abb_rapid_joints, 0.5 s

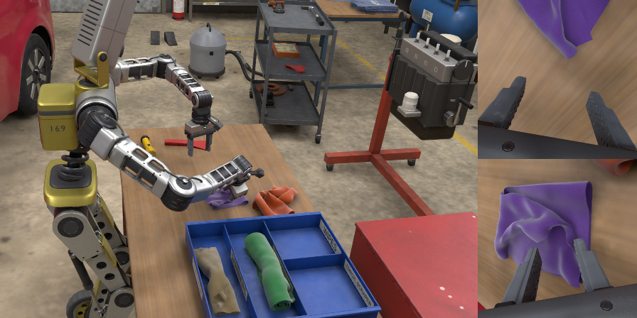R joints 59 38 -72 82 95 -63 16, 493 -94 61, 1 57 -82, 32 -78 -54, 38. L joints 86 33 -94 105 85 -85 8, 415 99 128, 0 0 -100, -90 -43 0, 70. Torso joints 431. Base. Camera 67 -1705 1130, 24 84 -49, 97 -23 7
T_ROB_R: MoveAbsJ [59.5,37.7,-72.0,82.3,94.6,-63.4,15.5], vmax, fine, tool0;
T_ROB_R: g_MoveTo 38.3;
T_ROB_L: MoveAbsJ [85.6,32.7,-93.7,104.8,85.1,-85.2,7.7], vmax, fine, tool0;
T_ROB_L: g_MoveTo 69.5;
Set_torso [430.8];
Set_base [0.0,0.0,0.0];

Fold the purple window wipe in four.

T_ROB_R: MoveAbsJ [68.7,38.3,-76.3,89.1,90.0,-75.2,16.5], vmax, fine, tool0;
T_ROB_R: g_MoveTo 51.8;
T_ROB_L: MoveAbsJ [85.4,32.7,-93.8,104.8,84.9,-85.1,7.7], vmax, fine, tool0;
Set_torso [432.6];
Set_base [-0.2,0.0,0.0];
